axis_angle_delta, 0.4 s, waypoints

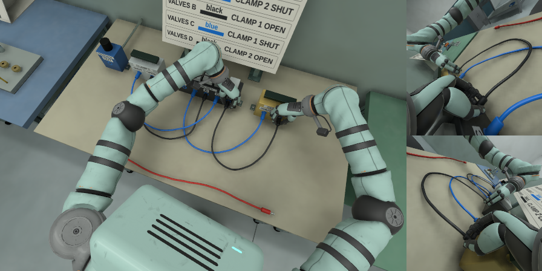R 621 -164 45, -1 1 -100, 4 100 1, 7, tips 14 28 104, 21 47 105, 7 48 105. L 630 23 46, 0 0 -100, 15 99 0, 10, tips 13 -26 105, 21 -49 106, 5 -48 106. Base. Camera 245 -18 687, 35 12 -93, 33 -94 0

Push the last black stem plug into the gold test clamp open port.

right position: 0.9 -0.1 -0.2; rotation: -0.26 -0.21 -0.94 0.2; gripper: 0.0; thumb: 0.2 3.3 -1.7; index: -0.5 -1.9 -0.9; middle: -0.4 -1.7 -0.9
left position: 0.2 0.0 -0.1; rotation: 0.74 0.48 -0.47 0.1; gripper: 0.0; thumb: -0.1 -1.7 -0.6; index: -0.3 1.0 -0.4; middle: -0.1 0.8 -0.4
base: 0.0 0.0 0.0
